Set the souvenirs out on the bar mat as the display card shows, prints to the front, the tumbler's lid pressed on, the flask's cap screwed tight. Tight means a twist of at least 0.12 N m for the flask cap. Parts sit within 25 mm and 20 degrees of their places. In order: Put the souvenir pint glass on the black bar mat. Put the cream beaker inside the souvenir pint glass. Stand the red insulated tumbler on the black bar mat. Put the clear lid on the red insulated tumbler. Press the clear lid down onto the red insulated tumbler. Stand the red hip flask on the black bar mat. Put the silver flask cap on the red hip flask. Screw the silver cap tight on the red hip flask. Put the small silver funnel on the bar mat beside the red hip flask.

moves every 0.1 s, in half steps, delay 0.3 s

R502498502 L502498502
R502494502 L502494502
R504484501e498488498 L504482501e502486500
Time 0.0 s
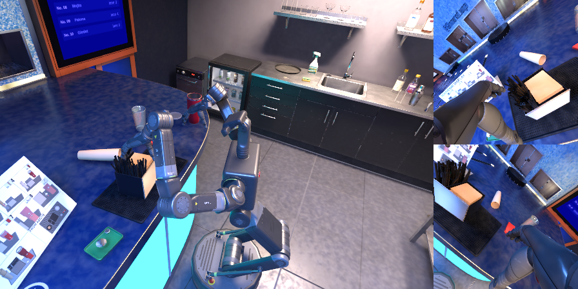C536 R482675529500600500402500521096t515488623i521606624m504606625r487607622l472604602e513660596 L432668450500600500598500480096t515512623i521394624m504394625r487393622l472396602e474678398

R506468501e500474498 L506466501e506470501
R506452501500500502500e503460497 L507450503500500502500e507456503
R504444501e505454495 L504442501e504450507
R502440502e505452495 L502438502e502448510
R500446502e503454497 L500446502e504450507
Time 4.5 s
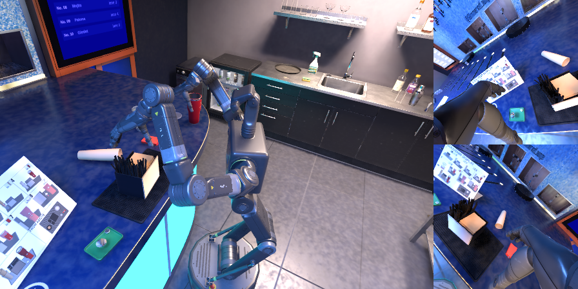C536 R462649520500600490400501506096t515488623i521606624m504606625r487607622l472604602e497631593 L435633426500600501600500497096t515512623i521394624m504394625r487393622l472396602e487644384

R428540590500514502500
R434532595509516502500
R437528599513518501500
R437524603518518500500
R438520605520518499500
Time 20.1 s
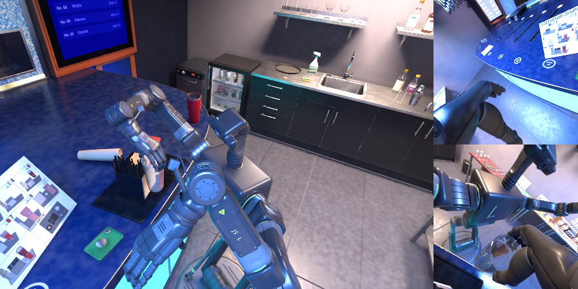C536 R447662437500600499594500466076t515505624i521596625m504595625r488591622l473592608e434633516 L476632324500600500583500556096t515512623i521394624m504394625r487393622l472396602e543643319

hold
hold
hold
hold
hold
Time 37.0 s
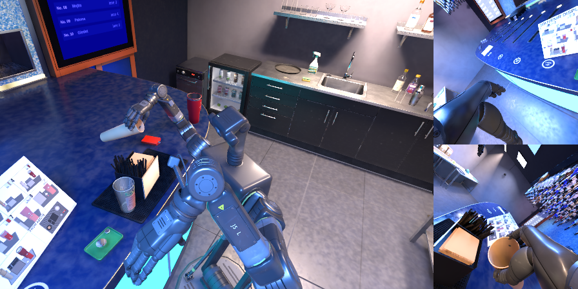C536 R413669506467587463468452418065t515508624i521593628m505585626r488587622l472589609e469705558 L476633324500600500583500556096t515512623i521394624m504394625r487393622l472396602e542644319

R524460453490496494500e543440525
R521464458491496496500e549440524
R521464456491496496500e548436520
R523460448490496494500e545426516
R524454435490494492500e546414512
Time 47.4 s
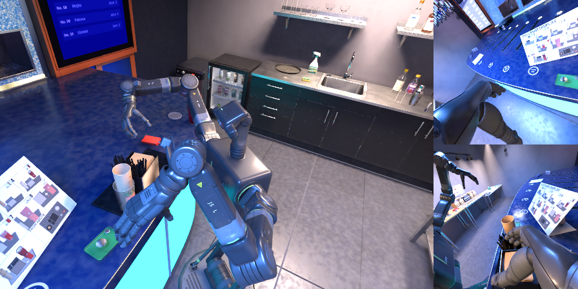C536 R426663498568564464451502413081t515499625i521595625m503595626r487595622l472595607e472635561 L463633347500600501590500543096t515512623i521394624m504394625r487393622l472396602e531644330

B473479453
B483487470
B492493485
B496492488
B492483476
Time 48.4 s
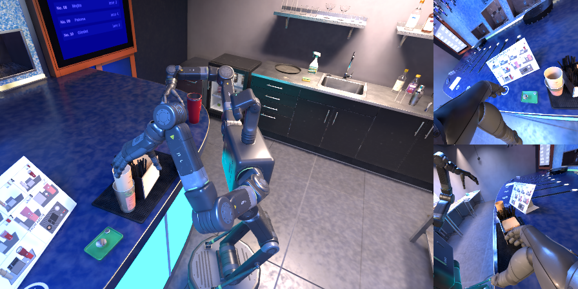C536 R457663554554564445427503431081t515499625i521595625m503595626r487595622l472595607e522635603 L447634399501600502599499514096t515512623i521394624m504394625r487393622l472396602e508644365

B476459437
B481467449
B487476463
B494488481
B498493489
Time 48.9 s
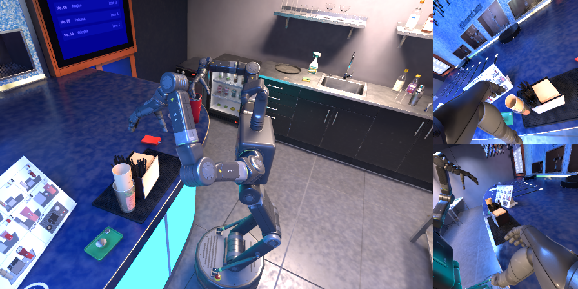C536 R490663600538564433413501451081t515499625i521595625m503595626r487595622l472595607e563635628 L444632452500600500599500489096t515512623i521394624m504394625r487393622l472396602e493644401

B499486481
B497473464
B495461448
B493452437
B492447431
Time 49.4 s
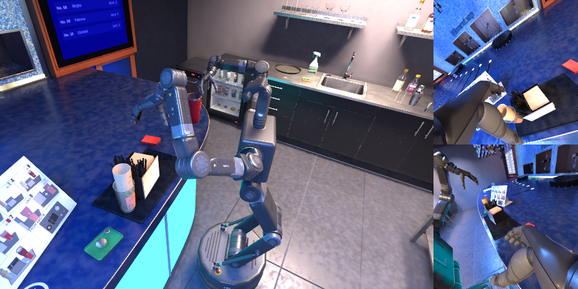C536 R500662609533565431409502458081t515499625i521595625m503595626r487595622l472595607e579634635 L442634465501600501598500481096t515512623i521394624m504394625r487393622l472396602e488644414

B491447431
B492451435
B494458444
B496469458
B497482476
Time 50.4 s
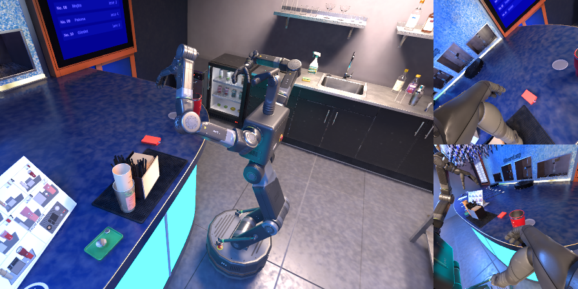C536 R553663659508564424400501491081t515499625i521595625m503595626r487595622l472595607e636634656 L451633542500600500587500450096t515512623i521394624m504394625r487393622l472396602e476644479

hold
hold
hold
hold
hold
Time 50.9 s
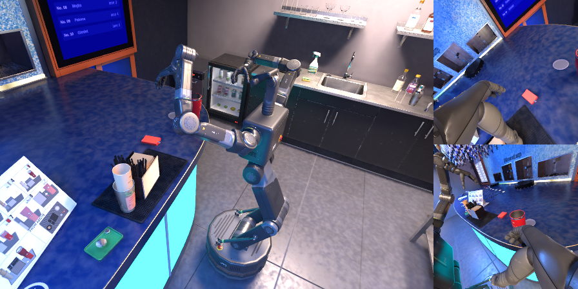C536 R552663659508564424400501490081t515499625i521595625m503595626r487595622l472595607e635635656 L451633542500600500587500450096t515512623i521394624m504394625r487393622l472396602e475644479

hold
hold
Lt500503499i500496498m500499499
Lt499510495i500489494m500492496r500496498l500498499
Lt499517490i500483489m500488492r500492495l499493495
Lt502520486i500478484m500481486r500483489l499487490
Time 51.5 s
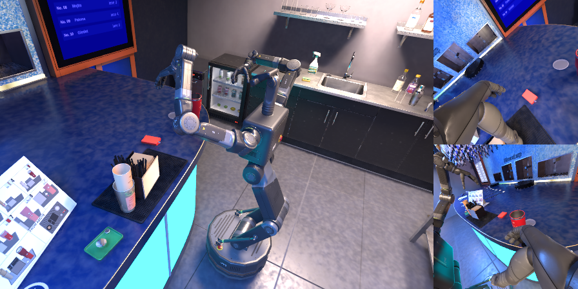C536 R552663658508564424400501490081t515499625i521595625m503595626r487595622l472595607e635635656 L450633541501600500587500450096t515512623i521394624m504394625r487393622l472396602e475644479

Lt500515488m500486489r500481486l499485487
Lt501508492m500490492l498486486
Lt498503497i500497497m500494496
Lt498501499r500497497
L500500502t500498501i500503502m500502502r500502502l501503503
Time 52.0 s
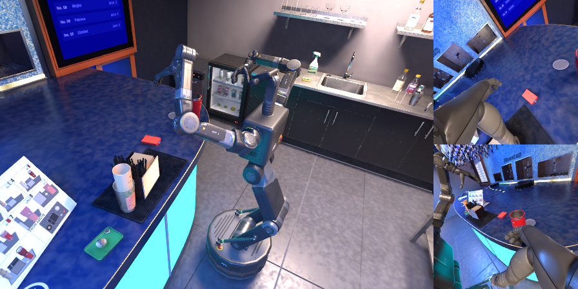C536 R552663658508564424400501490081t515499625i521595625m503595626r487595622l472595607e635635656 L450633541501600500587500450096t516533610i521373610m504376613r487377612l471384594e475644479

L504510528503510505500t501493506i500509507m500509507r500508507l502505506e503498493
L508526560507520511500t501488509i500512510m500512510r500512510l501505505e506498488
L512536590509530514500t500490508m500505504r500505504l501504503e499504496
L516540603512532516500t500493505m500505504r500505503l500502502
L519542610509532512500t500499501i500501500m500501500
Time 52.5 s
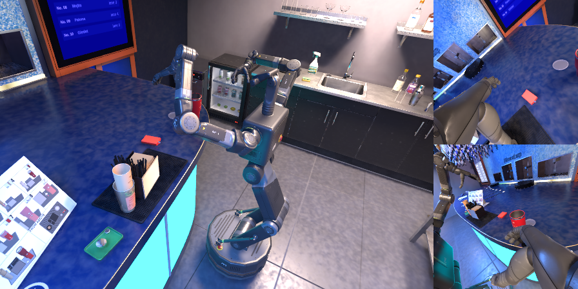C536 R552663658508564424400501490081t515499625i521595625m503595626r487595622l472595607e635635656 L450633543500600501586501449096t515534608i521374610m504374612r487373608l471382591e476644479

L521546610506528507500t500493502i500507502m500506502r500503502
L527546609500524498500t500503498i500501501m500501501
L531544608494520491500t500500501i500498499m500499500
L535546607489514486500t500490504i500504502m500502501e494496592
L536548603486510483500t500501500i500499500m500500501e502492596
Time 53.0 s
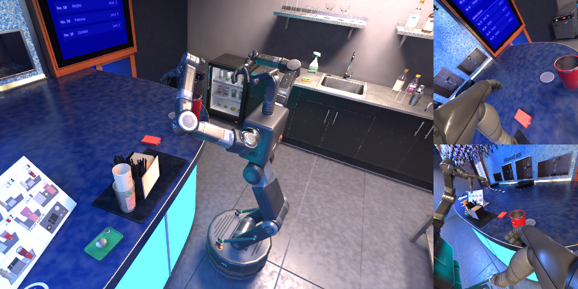C536 R552663658508564424400501490081t515499625i521595625m503595626r487595622l472595607e635635656 L454643567490599508570513430096t515523617i521384617m504383618r487382615l472385595e473646484

L538552604486508483500t500502499i500499500m500500501e506496599
L537552606489508486500m500499500e509502603
L533550607494508491500e513508600
L530548604497508495500e518510594
L530548602500506500500e520514586
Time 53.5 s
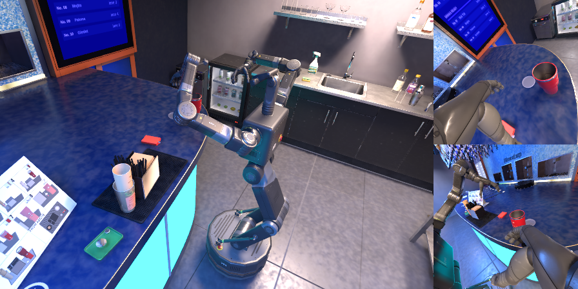C536 R552663659508564424400501490081t515499625i521595625m503595626r487595622l472595607e635635656 L462655593502600500562498422096t515521618i521385619m504383620r487383615l472385595e472646506

L529548598503506503500e521516581
L525544593506506507500e521518573
L520540586508506506500e523518566
L517534574506504507500
L516528562506504507500
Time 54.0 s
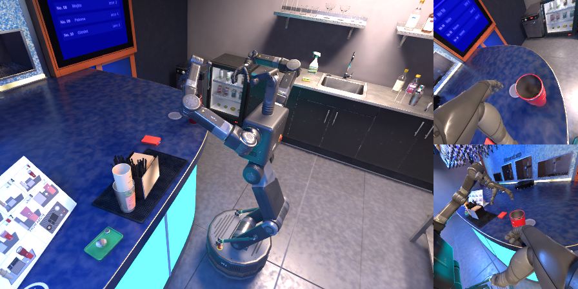C536 R552663659508564424400501490081t515499625i521595625m503595626r487595622l472595607e635635656 L470667619506600495557493418096t515523617i521384618m504383619r487383615l472385595e476648528

L513520546
L508514533505502503500
L504508519
hold
L502500500
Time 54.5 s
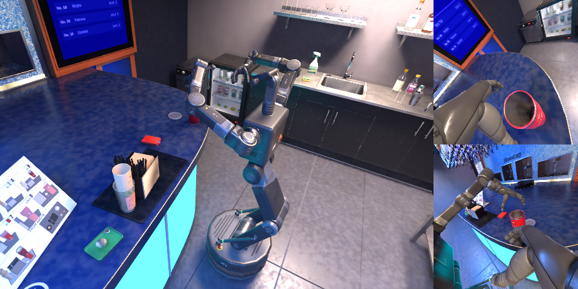C536 R552663659508564424400501490081t515499625i521595625m503595626r487595622l472595607e635635656 L474675637501600499554499416096t515523617i521384618m504383619r487383615l472385595e481652541

hold
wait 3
L503496495
L503496493
hold
hold
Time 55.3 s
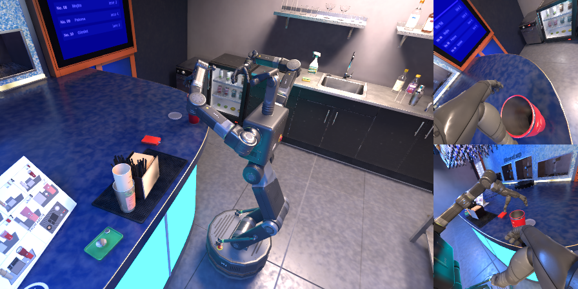C536 R552663659508564424400501490081t515499625i521595625m503595626r487595622l472595607e635635656 L474677640500600500554500416096t515523617i521384618m504383619r487383615l472385595e482653543

hold
L501522496
L501548496
L499560496
L499550496
L499536496
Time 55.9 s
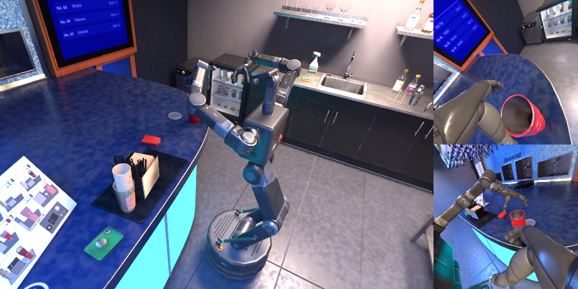C536 R552663659508564424400501490081t515499625i521595625m503595626r487595622l472595607e635635656 L474677639500600500554500416096t515523617i521384618m504383619r487383615l472385595e482653543

L499526496498500502500e498506500
L502514498
L502506498
hold
hold
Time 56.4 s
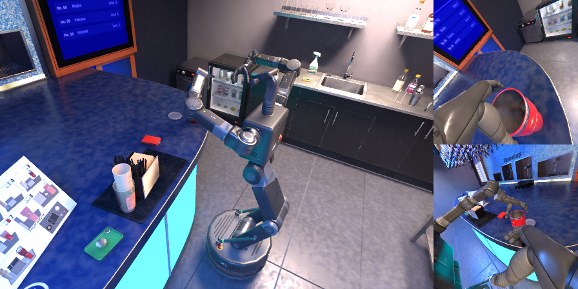C536 R552663659508564424400502490081t515499625i521595625m503595626r487595622l472595607e635635656 L474689639500600500554500416096t515523617i521384618m504383619r487383615l472385595e479659541

hold
Lt500497501i500503502m500503502r500502502l500503502
Lt500494503i500506503m500505503r500505503l500505504
Li500506503m500505503r500505503
Lt500497502i500505503m500505503r500506503l500505504
Lm500505503r500505503l500504503
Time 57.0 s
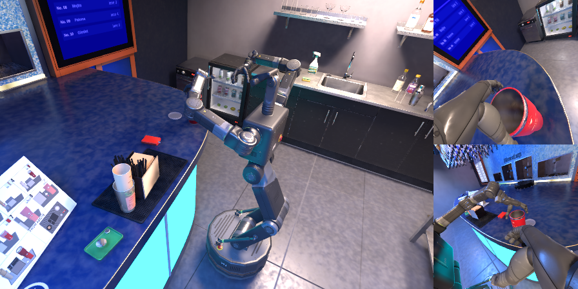C536 R552663659508564424400501490081t515499625i521595625m503595626r487595622l472595607e635635656 L474690639499600500554500416096t515523617i521384618m504384620r487383616l472386595e479659541

Lt500498501i500503502m500505502r500504503l500505504
Lt500495502i500505502m500505501r500504502l500506504
Lt500495502i500505502m500505500r500505501
Lt500496502i500499500m500504501r500506500
Li500498500m500506501r500505500l500502501
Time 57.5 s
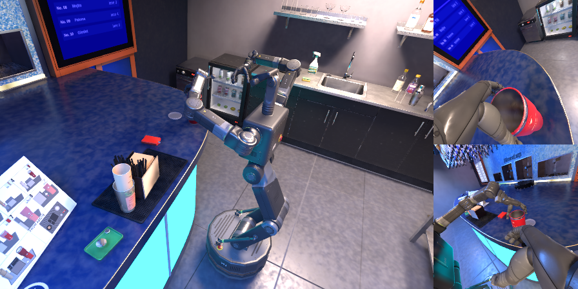C536 R552663659508564424400501490081t515499625i521595625m503595626r487595622l472595607e635635656 L474690639499600500554500416096t515517620i521391622m504391624r488391620l472393601e479659541

Lt500497501m500506500r500505500l500503502
Lt500501500m500500499r500505500
Lt501485504i500511504m500502501r500502500
Lt501467504i499519505m500507501
Lt502452502i499526506m500513501
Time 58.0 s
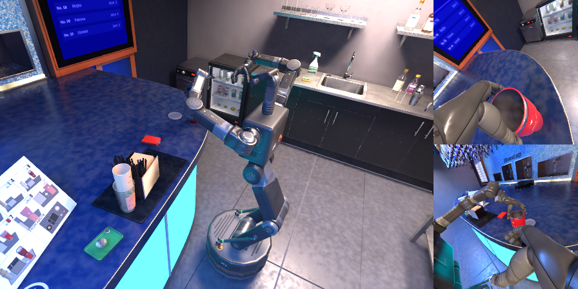C536 R552663659508564424400501490081t515499625i521595625m503595626r487595622l472595607e635635656 L474690639499600500554500416096t515513623i521390623m504399625r488399622l472400604e479659542

Lt502455501
Lt501455501i499529506m501518500r500503500l500501500
hold
Lt501456501
hold
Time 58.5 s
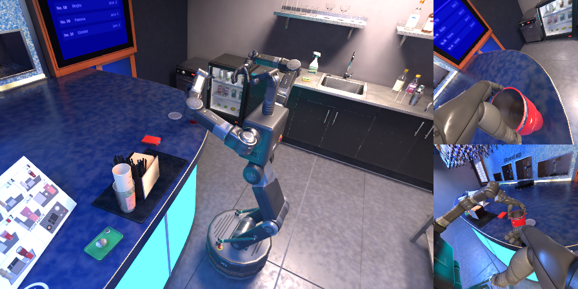C536 R552663658508564424400501490081t515499625i521595625m503595626r487595622l472595607e635635656 L474690639499600500554500416096t515507624i521392623m503398625r488401622l472403606e479659541

L503492497m501515499
L503474495
L502454489
L493434477
L480438449500502502500t502455501i498525505m501516500r500507501
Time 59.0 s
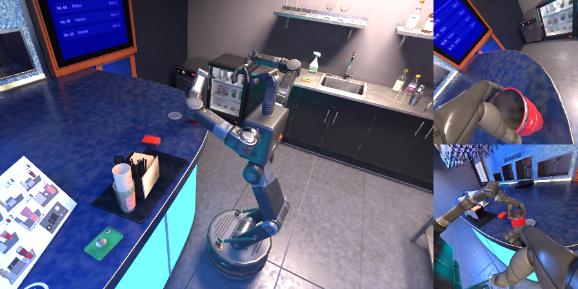C536 R552663659508564424400501490081t515499625i521595625m503595626r487595622l472595607e635635656 L474689639499600500554500416096t514509624i522393624m504400626r488404621l473407608e479659542

L465452418t502458500i497524504m501518499r500508501
L453476392500504500500t502467496i499518500r500506500l499498499e457496409
L444490383t503473485i500530490m500526496r500504500l500503501e456506397
L444496382500504498500t498508500i501486498m500501501r500500499e461510394
L447500385t498506502i501476498m500502501r500504500l500505501
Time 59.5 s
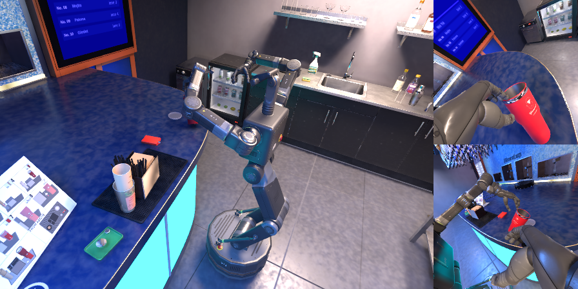C536 R553663659508564424400501490081t515499625i521595625m503595626r487595622l472595607e635635656 L470678629498600500553501415034t516466626i520420629m504415625r488410622l473407608e477654535

L451498386498504498500t498515506i501476501m500499502r500504500l499503500
L453498386498504500500t499503501i500493498m500505500r500505500l499501499
L453496384500504500500t500498500i500502499m500505500r500505500l499498499
L453494384500504500500t500498500i500503500m500506500r500505500l499497498e498516400
L451496384500504498500i500505500r500505500l499496498
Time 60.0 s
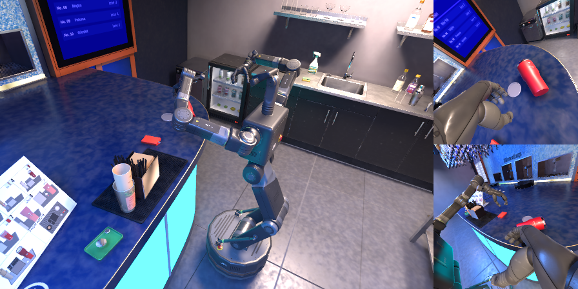C536 R552663659508564424400502490081t515499625i521595625m503595626r487595622l472595607e635635656 L457677602499600500550500414032t515465624i521410626m504425626r488415622l473417611e468658510

L451496386t500499500i500505500m500505500r500505500l499492498
L449500386500504498500t500498500i500504500m500506500r500505500
L447500387i500505500m500506500r500505500
L444500383498504500500t500498500i500505500m500506500r500505500e519516422
L446498383t500498500i500505500m500506500r500505500e523516423
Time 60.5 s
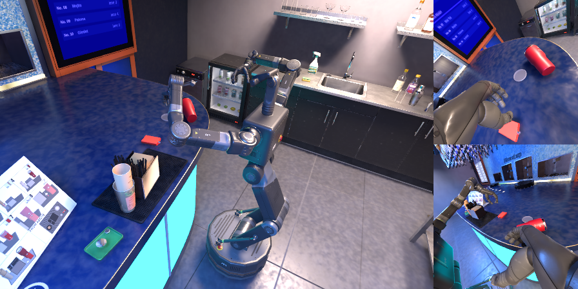C536 R552663658508564424400501490081t515499625i521595625m503595626r487595622l472595607e635635656 L445677575499600500548501412024t515463624i521416625m504433626r488422622l473414610e467663486

L450496382500504500500t500498500i500505500m500506500r500506500e525510431
L450496382t500498500i500505500m500506500r500506500
L452496388500504500500t500498500i500505500m500506500r500506500
L455496395t500497500i500505500m500506499r500506500
L461496410500504500500i500505500r500506500
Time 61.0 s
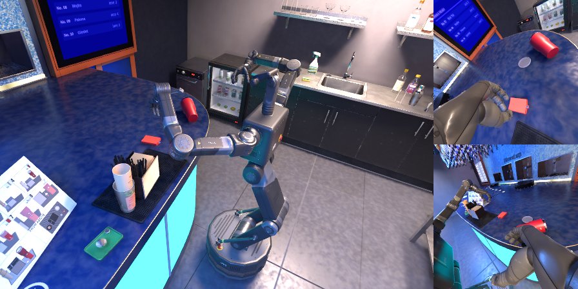C536 R552663658508564424400501490081t515499625i521595625m503595626r487595622l472595607e635635656 L433677548499600500545500411012t515460624i521423625m504443626r488430622l472410609e472667468

L468496425i500505500r500506500
L475496444i500505500m500501500r500506500
L480498457i500505500r500506500
L485498473i500505500r500506500
L493498485i500505500r500506500
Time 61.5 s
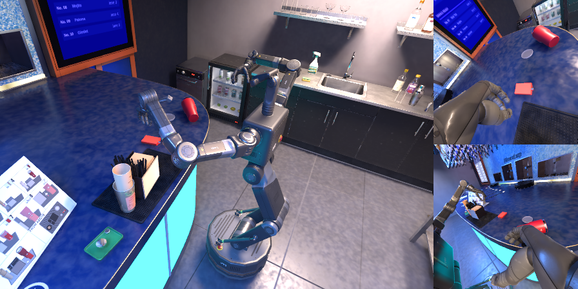C536 R552663658508564424400501490081t515499625i521595625m503595626r487595622l472595607e635635656 L423676526499600501543501410003t516457624i521431625m504449625r488440622l472410609e476670458

L499496494i500506500r500505499
L500496498t499501500i500506500
Li500506500
Li500506500
L502500500500502500500i500506500
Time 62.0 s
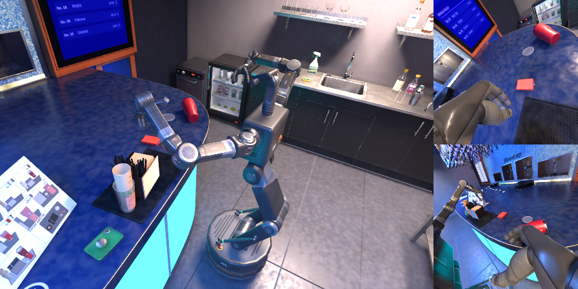C536 R552663658508564424400501490081t515499625i521595625m503595626r487595622l472595607e635635656 L420676521499600500543501410000t516457624i521439626m504449625r488448622l472410609e477670457

Li500506500
Lt501487495i499507497m500504498
Lt503471487i499514493m500508496l500501500
Lt506460476i498520488m501511494l500502501
L500498502
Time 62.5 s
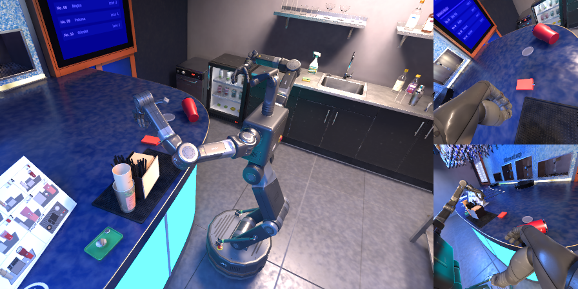C536 R552663658508564424400501490081t515499625i521595625m503595626r487595622l472595607e635635656 L420676521499600500542501409000t515459625i521447626m504449625r488449621l472410609e477670457

Lt506467478i497521489l501502501
Lt505468479l501501500
Lt504468479l501500500
hold
hold
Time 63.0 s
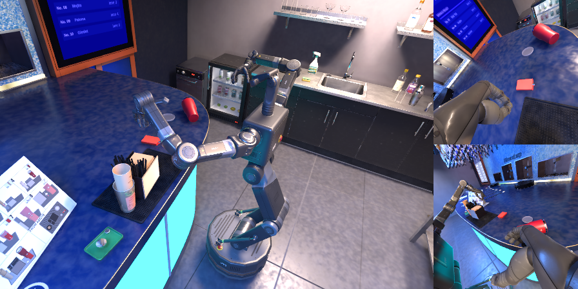C536 R552663658508564424400501490081t515499625i521595625m503595626r487595622l472595607e635635656 L420676521499600500542501409000t517451622i523446626m508450625r488449621l472412610e477670457

B500498501
B501493502
B502485505
B503477508
B504470512
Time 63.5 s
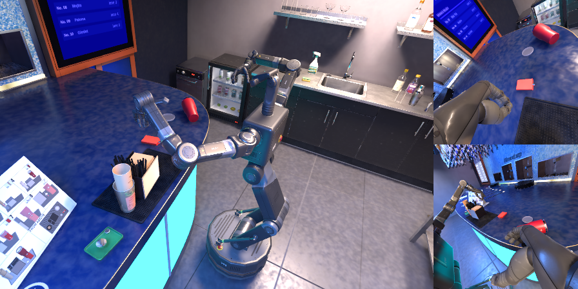C536 R552663658509564424401502490081t515499625i521595625m503595626r487595622l472595607e635635656 L420676521499600500542501409000t517451622i523446626m508451625r488449621l472412610e477670457

L504496509498500500500 B505462514
B506456516
B506450518
B507445521
B508440522
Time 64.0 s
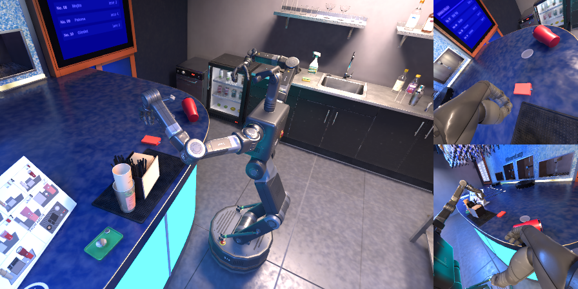C536 R554663671511564424401501486081t515499625i521595625m503595626r487595622l472595607e637635670 L427676529500600500546500411000t517451622i523446626m508451625r488449621l472412610e484670466

B509437523
B509435524
B510433525
B510433525
B510433525
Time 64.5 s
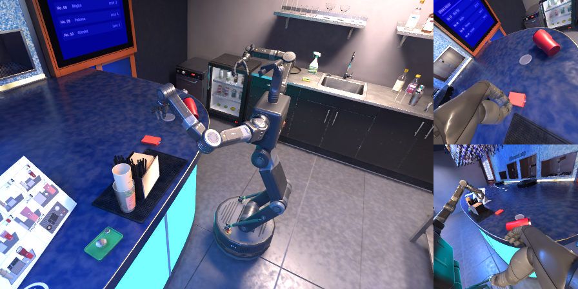C536 R555663697517564425402501479081t515499625i521595625m503595626r487595622l472595607e638635701 L440676546499600500552500415000t517451622i523446626m508451625r488449621l472412610e501670486

B509435524
B508437523
B508440522
B508444521
B507450519
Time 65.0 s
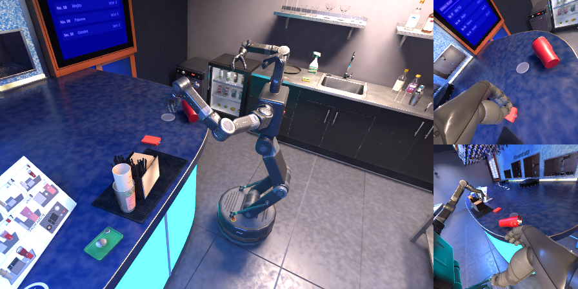C536 R554663728524564427405501470081t515499625i521595625m503595626r487595622l472595607e636635738 L453676567499600500560500420000t517451622i523446626m508451625r488449621l472412610e519670512

B506456516
B505463514
B504469511
B502477509
B502484506
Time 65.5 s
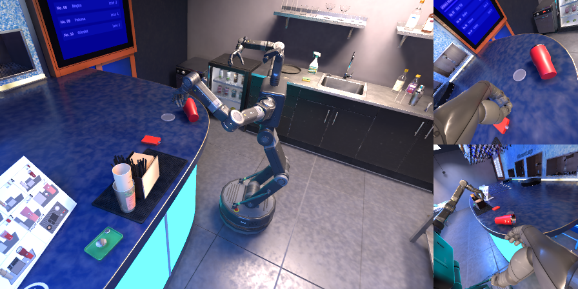C536 R552663751529564429407501464081t515499625i521595625m503595626r487595622l472595607e633635768 L461676584499600499565500424000t517451622i523446626m508451625r488449621l472412610e532670534

hold
hold
hold
hold
hold
